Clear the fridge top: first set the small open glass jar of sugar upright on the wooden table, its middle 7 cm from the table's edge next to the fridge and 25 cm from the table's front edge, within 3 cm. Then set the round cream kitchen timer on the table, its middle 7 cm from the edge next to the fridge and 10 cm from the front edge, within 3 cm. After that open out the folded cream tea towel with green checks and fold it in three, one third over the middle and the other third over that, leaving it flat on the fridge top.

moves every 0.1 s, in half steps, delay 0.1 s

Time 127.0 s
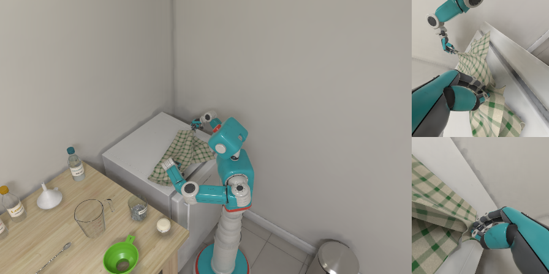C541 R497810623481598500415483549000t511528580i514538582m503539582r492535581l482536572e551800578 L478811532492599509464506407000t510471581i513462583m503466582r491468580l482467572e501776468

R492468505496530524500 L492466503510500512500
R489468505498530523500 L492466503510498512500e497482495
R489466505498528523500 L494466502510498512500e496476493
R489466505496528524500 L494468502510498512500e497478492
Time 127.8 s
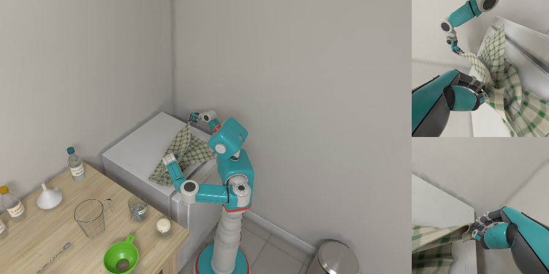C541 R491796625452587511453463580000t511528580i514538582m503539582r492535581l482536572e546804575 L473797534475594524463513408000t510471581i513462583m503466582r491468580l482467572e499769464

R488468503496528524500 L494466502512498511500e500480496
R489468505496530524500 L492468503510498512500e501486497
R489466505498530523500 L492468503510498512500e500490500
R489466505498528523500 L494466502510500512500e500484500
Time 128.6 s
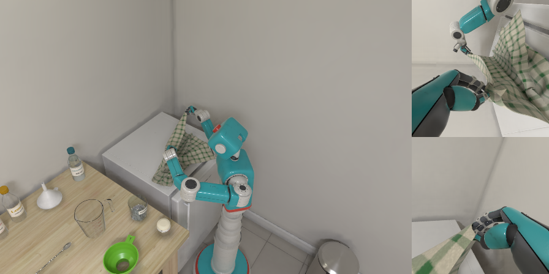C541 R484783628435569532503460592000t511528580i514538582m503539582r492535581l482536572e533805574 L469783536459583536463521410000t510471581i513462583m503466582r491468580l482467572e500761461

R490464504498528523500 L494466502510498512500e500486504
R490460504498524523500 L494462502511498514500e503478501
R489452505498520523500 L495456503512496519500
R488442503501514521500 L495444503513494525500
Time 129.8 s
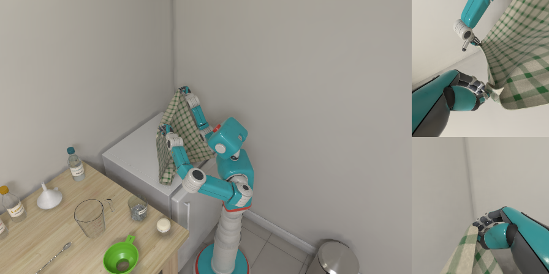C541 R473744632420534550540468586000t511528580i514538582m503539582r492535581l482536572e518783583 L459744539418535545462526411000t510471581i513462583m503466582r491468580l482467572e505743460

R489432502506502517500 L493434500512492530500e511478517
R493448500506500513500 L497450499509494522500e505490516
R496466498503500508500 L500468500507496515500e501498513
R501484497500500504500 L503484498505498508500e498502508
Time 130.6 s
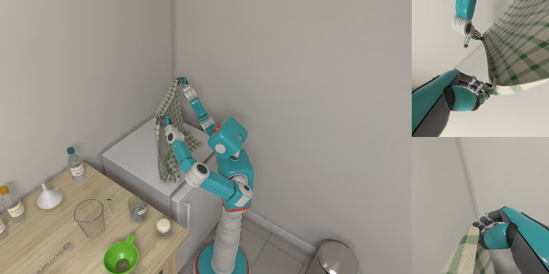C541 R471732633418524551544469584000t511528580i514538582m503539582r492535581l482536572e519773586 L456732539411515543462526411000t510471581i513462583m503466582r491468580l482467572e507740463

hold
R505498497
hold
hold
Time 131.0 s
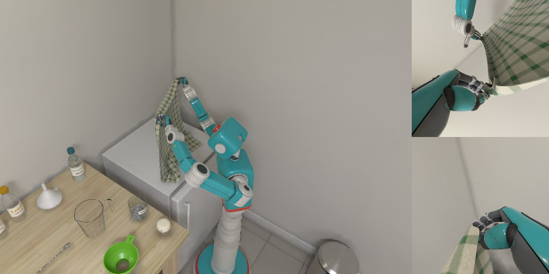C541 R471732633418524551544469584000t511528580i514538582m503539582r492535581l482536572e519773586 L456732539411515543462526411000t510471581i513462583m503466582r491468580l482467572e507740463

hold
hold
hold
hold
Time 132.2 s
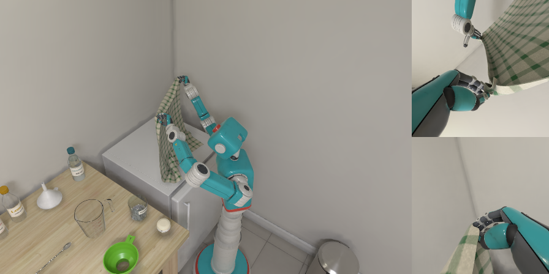C541 R474727632418525551543470585000t511528580i514538582m503539582r492535581l482536572e521769587 L459727539410512543461527412000t510471581i513462583m503466582r491468580l482467572e507739461

R560426483493500497500 L550432485512502511500e514478489
R565424483493500497500 L551428484512502511500e515478490
R566424484493500497500 L551426487513502513500e513482494
R563422484493500497500 L550428490513502513500
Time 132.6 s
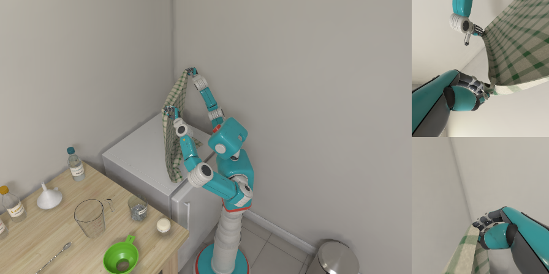C541 R487711629418529550543474586000t511528580i514538582m503539582r492535581l482536572e532753588 L469711536410501544458532415000t510471581i513462583m503466582r491468580l482467572e510734458

R560422486493500497500 L549426488515502512500
R559422484493500497500 L548424486515502512500
R564426481497502499500 L551428484512504511500
R570432480502504503500 L556434484511506510500
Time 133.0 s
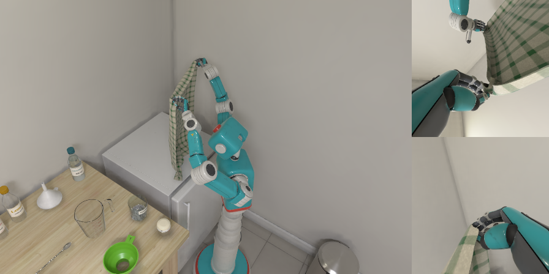C541 R499696626419533549543476587000t511528580i514538582m503539582r492535581l482536572e540737581 L479696534412489546454536419000t509471581i513462583m503466582r491468580l482467572e514729457

R577442480509506506500 L565446483510508508500
R580450480514508508500 L573454480511510507500
R584456480517510508500 L575458481510512505500
R587458476518512510500 L575460481509512506500
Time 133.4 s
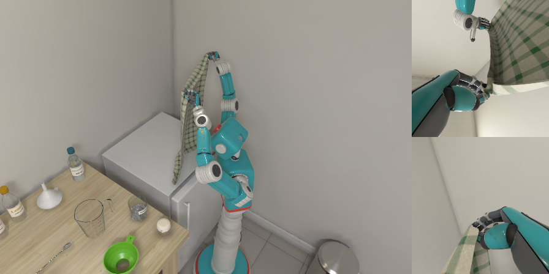C541 R516684622421525556549471582000t511528580i514538582m503539582r492535581l482536572e546733578 L493685530416481550446540425000t509471581i513462583m503466582r491468580l482467572e518726454

R588460475518510510500 L576460482509512506500
R586458474518510510500 L575460481510512505500
R583460478518510510500 L574460482510512505500
R578462481518510510500 L568462483508512505500
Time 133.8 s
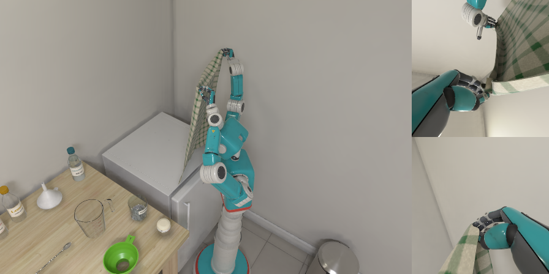C541 R533676617424511564557465574000t511528580i514538582m503539582r492535581l482536572e553731575 L509676527421474556439542433000t509471581i513462583m503466582r491468580l482467572e522723452

R561472485513508506500 L552470489505508504500
R542482488508506505500 L534480490504506502500
R519490493504502502500 L517490494
R507496496
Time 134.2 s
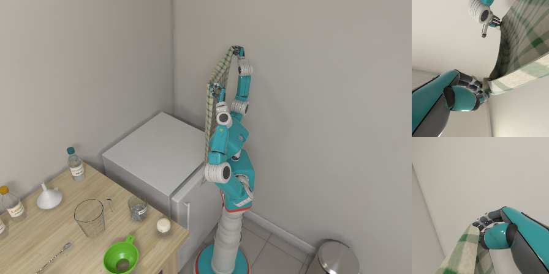C541 R542671615426504567561462569000t511528580i514538582m503539582r492535581l482536572e556730573 L516672525425472559435543438000t509471581i513462583m503466582r491468580l482467572e525721451

hold
hold
hold
hold
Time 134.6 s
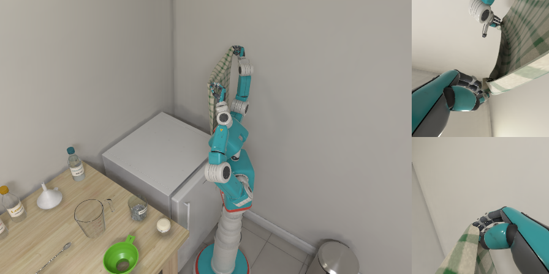C541 R542672615426504567561462569000t511528580i514538582m503539582r492535581l482536572e556730573 L516672525425472559435543438000t509471581i513462583m503466582r491468580l482467572e526721451

R503498498
hold
hold
hold
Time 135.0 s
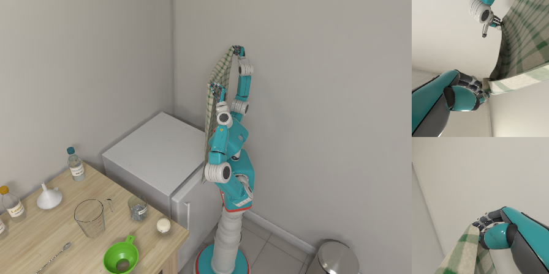C541 R542671615426504567561462569000t511528580i514538582m503539582r492535581l482536572e556730573 L516672525425472559435543438000t509471581i513462583m503466582r491468580l482467572e525721451

hold
hold
hold
hold
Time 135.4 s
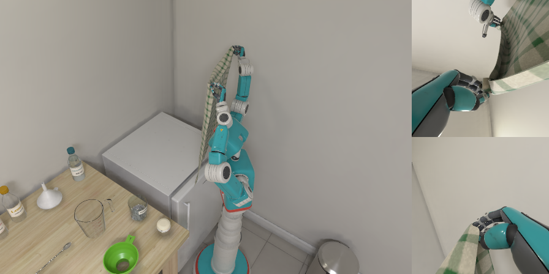C541 R542671615426504567561462569000t511528580i514538582m503539582r492535581l482536572e556730573 L516672525425472559435543438000t509471581i513462583m503466582r491468580l482467572e525721451

hold
hold
hold
hold
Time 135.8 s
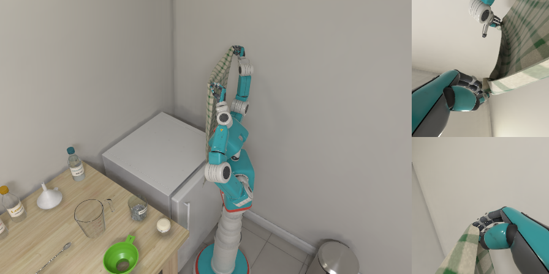C541 R542671615426504567561462569000t511528580i514538582m503539582r492535581l482536572e556730573 L516672525425472559435543438000t509471581i513462583m503466582r491468580l482467572e525721451

hold
hold
hold
R503510498497500499500 L502510499497500499500
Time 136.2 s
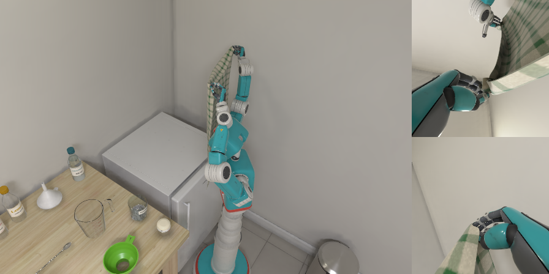C541 R542671615426504567561462569000t511528580i514538582m503539582r492535581l482536572e556730573 L516672525425472559435543438000t509471581i513462583m503466582r491468580l482467572e525721451

R502526496494500499500 L499526498494500499500
R501548497491500496500 L496548498491500496500
R497564499487500494500 L494564499487500494500
R491570501484500494500 L490572499484498494500
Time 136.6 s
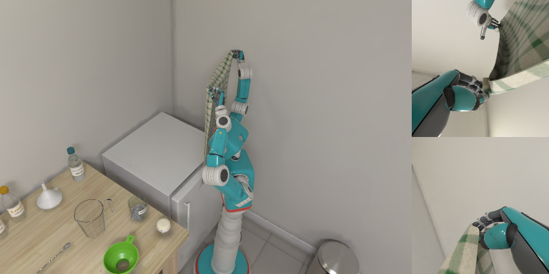C541 R542681615426511567560465572000t511528580i514538582m503539582r492535581l482536572e557737578 L515681525424477561436540435000t509471581i513462583m503466582r491468580l482467572e522724448

R484568501484498494500 L482572502484496494500e484520482
R467554504490496495500 L468558506488494496500e483518492
R450538510493494497500 L453540511493490500500
R434524516497492499500 L439524515497486502500
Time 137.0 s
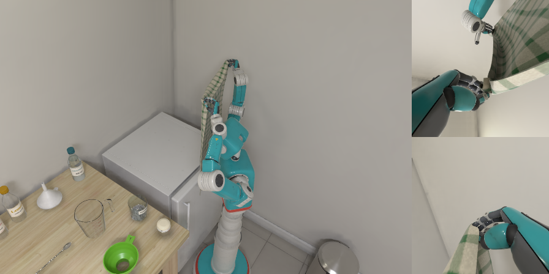C541 R534693616425518564557469576000t511528580i514538582m503539582r492535581l482536572e552745584 L508694527421485559440536429000t509471581i513462583m503466582r491468580l482467572e518729446

R426514518500492500500 L431514518499484503500
R424510518500490500500 L428508517500484504500
R425508516501490502500 L428508517502484506500
R425508516501490502500 L431508518500482504500
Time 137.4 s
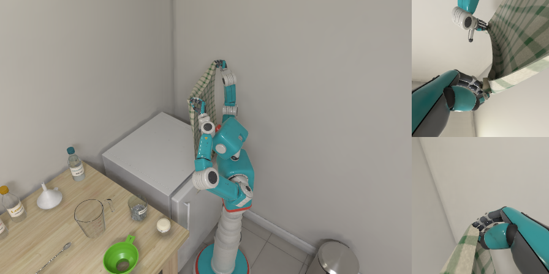C541 R518696621421518559552469580000t511528580i514538582m503539582r492535581l482536572e545748586 L491696531415482549448535422000t509471581i513462583m503466582r491468580l482467572e513732452

R424510518503490501500 L429510519500482504500
R422510519503490501500 L428510517500484504500
R422510519501490502500 L427510515502484503500e488512541
R421508517501492502500 L428510517503482505500e496504545
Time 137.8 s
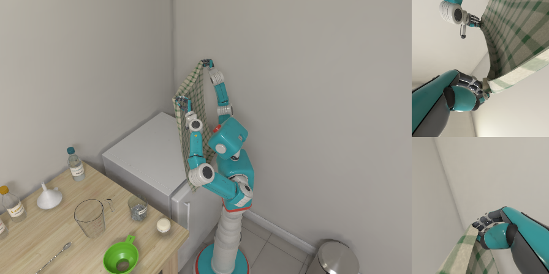C541 R500698625417518553546468583000t511528580i514538582m503539582r492535581l482536572e539748587 L475699535410480538457534416000t509471581i513462583m503466582r491468580l482467572e510734460

R424508515501492502500 L431510518500482504500
R431516515500490500500 L434518516498486504500
R438528513498490497500 L442530513497488499500e496514545
R446544513495492496500 L451548509495490496500e494516532
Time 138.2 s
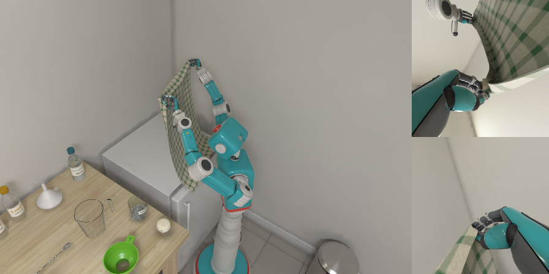C541 R484702629414518548541468586000t511528580i514538582m503539582r492535581l482536572e534747586 L460703539407478528466532412000t509471581i513462583m503466582r491468580l482467572e509736469

R457558511491494494500 L462560507492492495500e491520520
R462566507490494492500 L468568506491494494500e485528514
R465570508490492492500 L471570506490496492500e484532512
R466570510490492492500 L472570504489496490500e485532514
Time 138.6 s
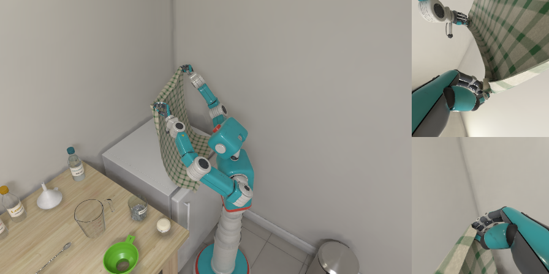C541 R475716632413526542535472590000t511528580i514538582m503539582r492535581l482536572e530754588 L452717541405484525471528408000t509471581i513462583m503466582r491468580l482467572e507741471

R469566508491494494500 L473564503490496492500
R479552504492496495500 L481548503494498494500
R488534500495498496500 L488532500495498496500
R497516499 L499516498
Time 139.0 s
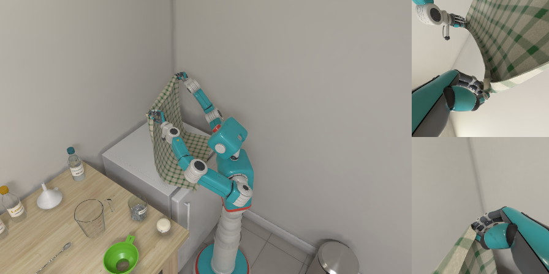C541 R469727633413531537531476592000t511528580i514538582m503539582r492535581l482536572e526761588 L446728543403490524474524406000t509471581i513462583m503466582r491468580l482467572e505746473

hold
R505500497
hold
hold
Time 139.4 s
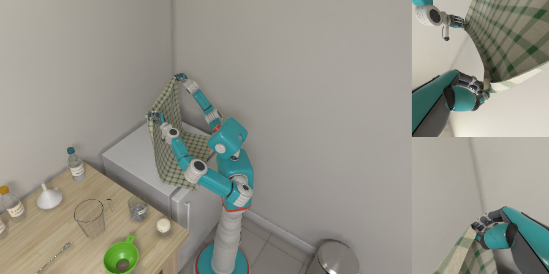C541 R468728633413532537531476592000t511528580i514538582m503539582r492535581l482536572e526761588 L446728542403490524474524406000t509471581i513462583m503466582r491468580l482467572e505746473

R505500497
hold
hold
hold
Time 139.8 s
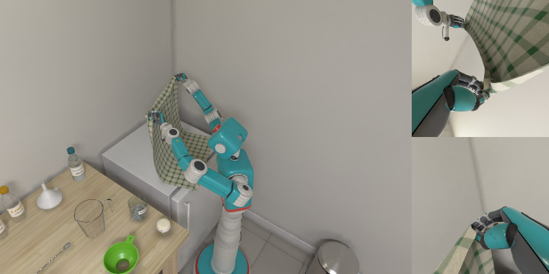C541 R468728633413532537531476592000t511528580i514538582m503539582r492535581l482536572e526762588 L446728543403490524474524406000t509471581i513462583m503466582r491468580l482467572e505746473

hold
hold
hold
hold
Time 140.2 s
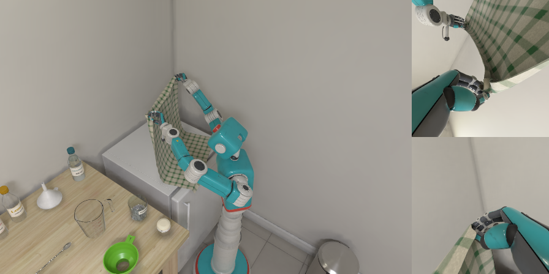C541 R468728633413532537531476592000t511528580i514538582m503539582r492535581l482536572e526762588 L446728543403490524474524406000t509471581i513462583m503466582r491468580l482467572e505746473

hold
hold
hold
hold
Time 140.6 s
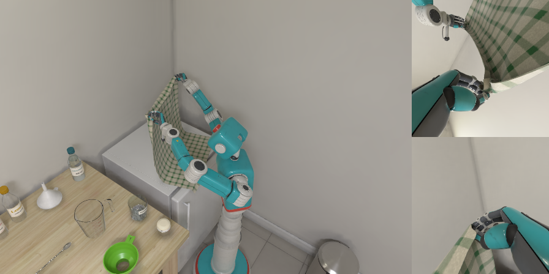C541 R468728633413532537531476592000t511528580i514538582m503539582r492535581l482536572e526762588 L446728543403490524474524406000t509471581i513462583m503466582r491468580l482467572e505746473

hold
hold
hold
R507492496501500502500 L508490495501500502500
R511482495502500503500 L513480494505500504500
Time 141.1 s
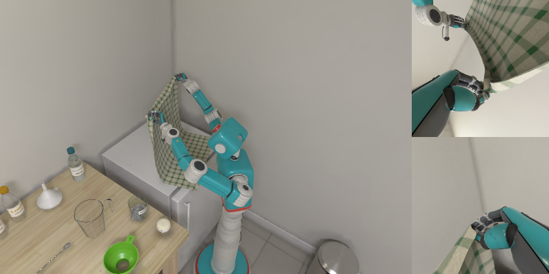C541 R468728633413532537531476592000t511528580i514538582m503539582r492535581l482536572e526761588 L446728543403490524474524406000t509471581i513462583m503466582r491468580l482467572e505746473

R516464495506502506500 L516464492506500506500
R520448494509504506500 L521454492508500509500
R523440492510504508500 L522444491509500511500
R525438491510504508500 L522442491509500511500
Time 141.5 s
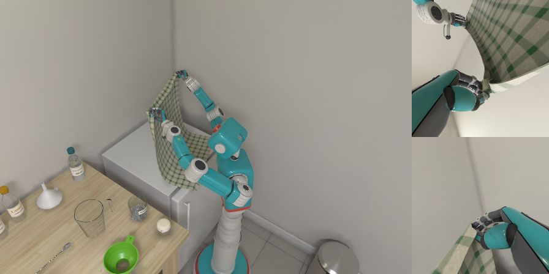C541 R471719633413527540533473590000t511528580i514538582m503539582r492535581l482536572e530753588 L449720542404485523473527408000t509471581i513462583m503466582r491468580l482467572e506744473

R524438489510504508500 L525440491510500512500
R522440491510504508500 L526440493510500512500e515480512
R521442492510504508500 L525442494509500511500e518476517
R521446492510504508500 L523446495509500511500
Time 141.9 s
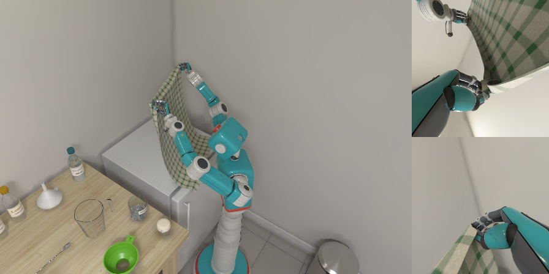C541 R475707632412519544537469587000t511528580i514538582m503539582r492535581l482536572e532745585 L453707540406475522471531410000t509471581i513462583m503466582r491468580l482467572e509739474

R517458494507502507500 L518460495507500507500
R511472495505502504500 L514474496505500504500
R507486496 L510486496504500502500
R505494497
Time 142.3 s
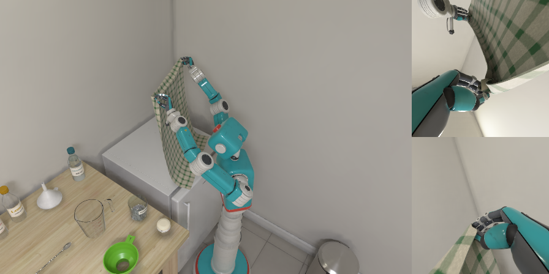C541 R477699631413514547540466585000t511528580i514538582m503539582r492535581l482536572e532740583 L456700540407470521469534411000t509471581i513462583m503466582r491468580l482467572e511737476

hold
hold
hold
hold
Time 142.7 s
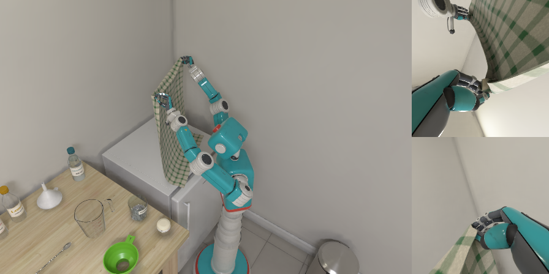C541 R477698631413513547540466585000t511528580i514538582m503539582r492535581l482536572e532740583 L455699540407470521469534411000t509471581i513462583m503466582r491468580l482467572e511737476

hold
L508500495
hold
hold
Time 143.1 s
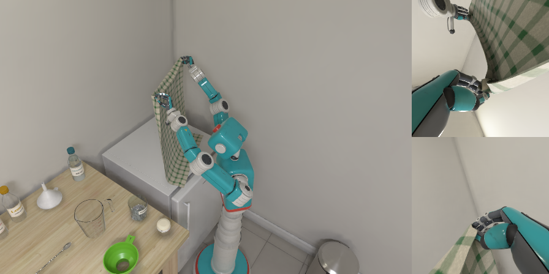C541 R477698631413514547540466585000t511528580i514538582m503539582r492535581l482536572e532740583 L456700540407470521469534411000t509471581i513462583m503466582r491468580l482467572e510737476

hold
hold
hold
hold
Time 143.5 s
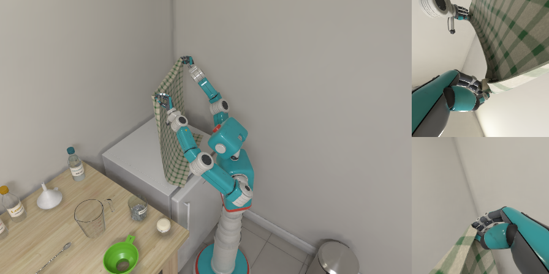C541 R477698631413514547540466585000t511528580i514538582m503539582r492535581l482536572e532740583 L456700540407470521469534411000t509471581i513462583m503466582r491468580l482467572e510737476

hold
hold
hold
R499510498 L501510497497500499500
R491524501497498499500 L496522498495500496500
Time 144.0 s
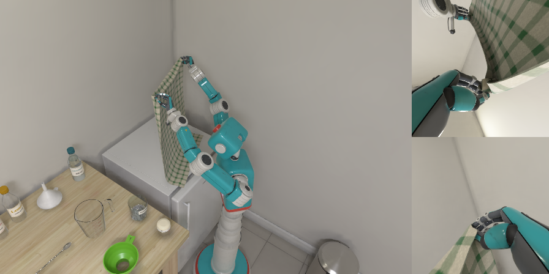C541 R477699631413514547540466585000t511528580i514538582m503539582r492535581l482536572e532741583 L456700540407470521469534411000t509471581i513462583m503466582r491468580l482467572e510737475

R479542504495498496500 L487542499493500493500
R471558506492498495500 L479558501492500491500
R467566507491498494500 L475568502491500489500
R465570508490496492500 L475572502490500488500
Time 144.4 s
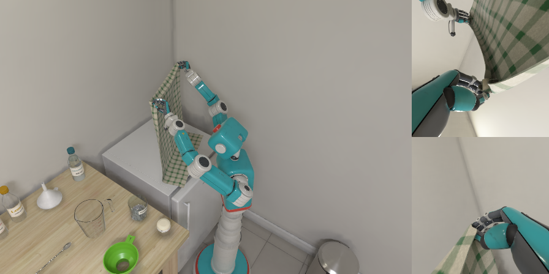C541 R470711633413519545538469587000t511528580i514538582m503539582r492535581l482536572e530747585 L451712541405477523471530409000t509471581i513462583m503466582r491468580l482467572e507742474

R468570506490496492500 L478572502489500486500
R474568504490494492500 L482572505489500486500
R489566502489492490500 L489572502489500486500
R504564500488488489500 L501570497490502485500
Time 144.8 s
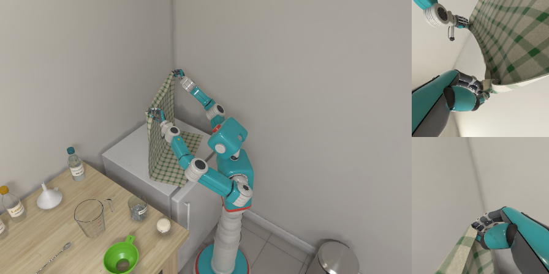C541 R464726635412528539532473591000t511528580i514538582m503539582r492535581l482536572e527755587 L446728543404489524474525407000t509471581i513462583m503466582r491468580l482467572e505746474

R522560493489486486500 L515566490492506484500
R536558486489484483500 L530564488492510484500
R551558484489482483500 L544558484491512482500e496500456
R562558487492484484500 L555552482493514481500e500494455
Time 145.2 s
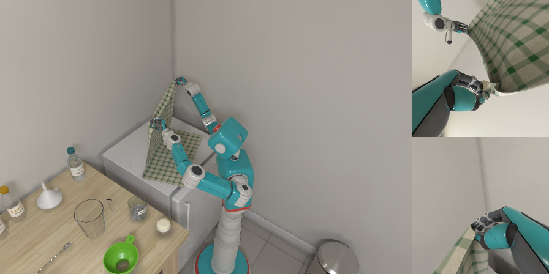C541 R470738633412540526519479596000t511528580i514538582m503539582r492535581l482536572e520773586 L450742541405502530471523407000t509471581i513462583m503466582r491468580l482467572e503748465

R568558488494484483500 L560552483493516481500
R568558488493484481500 L560554486494516483500
R567556486493484481500 L555552486492516484500
R564556485493484481500 L553552486491516482500
